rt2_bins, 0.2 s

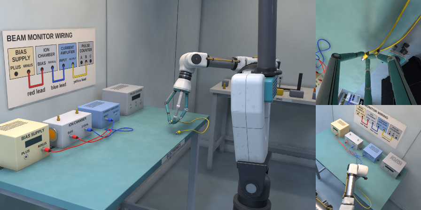R 427 -351 53, 7 36 -93, -99 14 -2, 6, tips 0 -20 198, 1 2 198, -6 1 200. Base. Camera -110 1046 525, 39 -88 -26, -91 -42 4

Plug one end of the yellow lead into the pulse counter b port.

0 135 127 129 128 128 119 223 128 128 128 128 128 128 128 128 128 128 128 128
